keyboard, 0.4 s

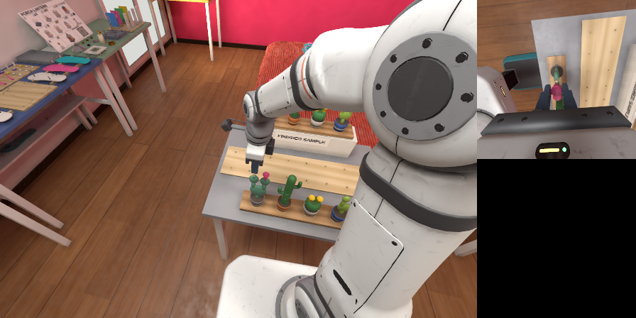R 53 513 397, 0 100 0, 21 0 98, 22. Base. Camera 752, 0 77 64, 100 0 0

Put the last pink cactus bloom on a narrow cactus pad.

> a1 f11 w2 x5
